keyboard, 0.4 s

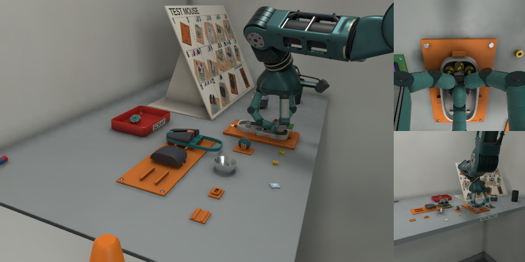R 201 290 752, 3 100 -2, -80 1 -61, 10, tips 0 -16 136, 15 8 136, -7 4 134. Base. Camera 307, 3 38 93, 100 -8 0

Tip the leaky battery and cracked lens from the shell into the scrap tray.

> d1 w1 z13 thumb 0 -6 1 index 5 4 1 middle -7 5 1
